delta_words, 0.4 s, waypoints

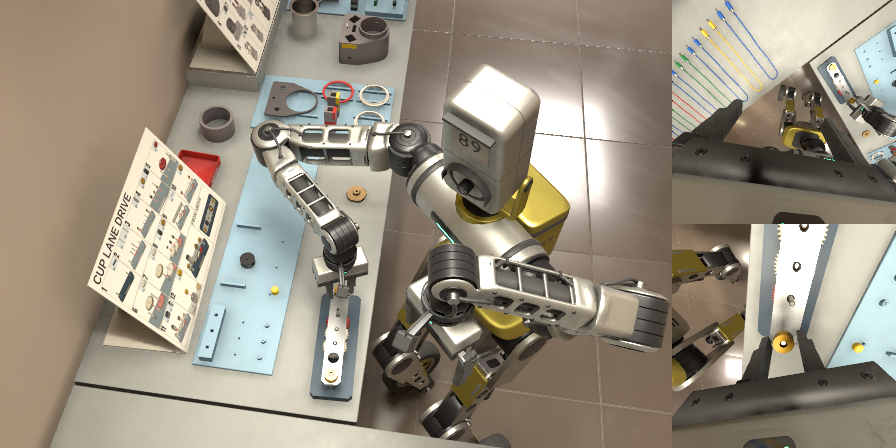R -3 1399 834, 0 100 0, -96 0 -29, 36. L 142 1008 501, 0 100 0, -52 0 85, 110. Base. Camera 1482, -1 81 59, 100 1 0

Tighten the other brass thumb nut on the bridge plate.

R right 0 cw 2 close 36 L right 0 B500500500
